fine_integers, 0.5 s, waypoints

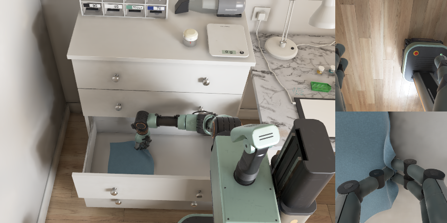R 403 -516 374, 0 0 -100, -69 -72 0, 0, tips 0 -5 142, 12 7 145, -12 7 145. L 410 361 854, 0 0 -100, 0 -100 0, 126, tips 0 75 145, 12 -74 147, -12 -74 147. Camera 332 583 2006, -3 -64 -77, -100 -1 4
40281,-51633,37415,29156,-11691,40,0,0,-462,14199,1152,665,14471,-1151,696,14456,41007,36138,85369,-31407,7,31,12610,0,7514,14544,1151,-7410,14652,-1152,-7410,14652

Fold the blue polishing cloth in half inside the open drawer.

44498,-47568,38877,29979,-9372,12,0,0,537,13719,1152,-333,14080,-1151,-207,14151,41030,36139,85353,-31415,8,11,12610,0,7514,14544,1152,-7410,14652,-1151,-7410,14652
